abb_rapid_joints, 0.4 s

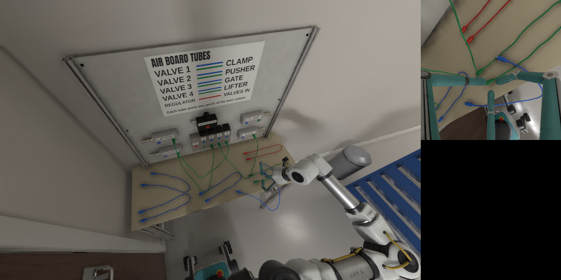R joints 111 101 -86 120 -84 79 -3, 460 -400 49, 37 15 -92, -85 -35 -40, 24, tips 0 -18 167, 16 9 167, -16 10 168. Torso joints 207. Base. Head -16 53. Camera 212 -31 868, 57 -16 -80, -28 -96 -1
MoveAbsJ [111.1,100.7,-86.4,119.8,-84.0,79.3,-3.1], vmax, fine, tool0;
g_MoveTo 23.6;
Set_thumb [0.0,-17.9,167.0];
Set_index [15.8,8.7,167.0];
Set_middle [-16.0,9.6,167.6];
Set_torso [206.5];
Set_base [0.0,0.0,0.0];
Set_head [-16.5,53.3];

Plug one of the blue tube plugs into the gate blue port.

MoveAbsJ [110.6,110.2,-87.6,120.5,-88.2,69.0,0.7], vmax, fine, tool0;
g_MoveTo 24.1;
Set_thumb [0.0,-17.9,166.9];
Set_index [15.2,8.0,166.6];
Set_middle [-16.2,10.0,167.4];
Set_base [0.0,-0.1,0.0];
Set_head [-16.5,53.4];
